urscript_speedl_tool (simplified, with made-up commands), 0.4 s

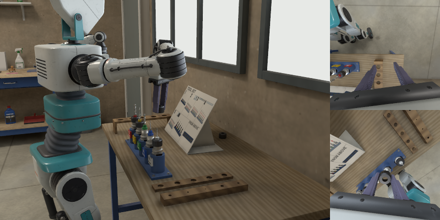R -29 319 1331, -10 99 7, -53 1 -85, 42. L -365 285 1843, 0 100 0, -47 0 88, 64. Base. Camera 580, 0 24 97, 100 1 0

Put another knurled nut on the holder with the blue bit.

right: speedl(in_tool([-0.067, 0.035, 0.069, -0.08, -0.01, -0.54]), a=5)
right: rq_move(191)
left: speedl(in_tool([0.000, 0.000, 0.000, 0.00, 0.00, 0.00]), a=5)
left: rq_move(128)
set_base([0.000, 0.000, 0.000])
